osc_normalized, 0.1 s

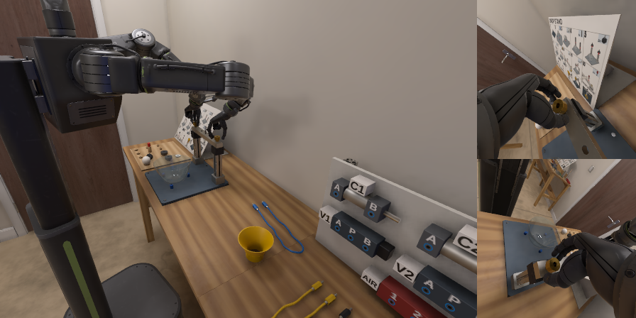R 492 -131 231, 0 0 -100, -50 86 0, 35, tips 13 16 104, 20 63 105, 5 63 106, -8 34 55, -18 33 50. L 546 94 229, 0 0 -100, -25 -97 0, 35, tips 13 -16 104, 20 -63 105, 5 -63 105, -8 -34 55, -18 -33 50. Base. Camera -139 -853 590, 65 62 -44, 69 -72 2

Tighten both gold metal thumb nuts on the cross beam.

[0.000, 0.000, 0.000, 0.000, 0.000, 0.000, 0.14, 0.000, 0.000, 0.000, 0.000, 0.000, 0.000, 0.000, 0.000, 0.000, 0.000, 0.000, 0.000, 0.000, 0.000, 0.000, 0.000, 0.000, 0.000, 0.000, 0.000, 0.000, 0.14, 0.000, 0.000, 0.000, 0.000, 0.000, 0.000, 0.000, 0.000, 0.000, 0.000, 0.000, 0.000, 0.000, 0.000, 0.000, 0.000, 0.000, 0.000]
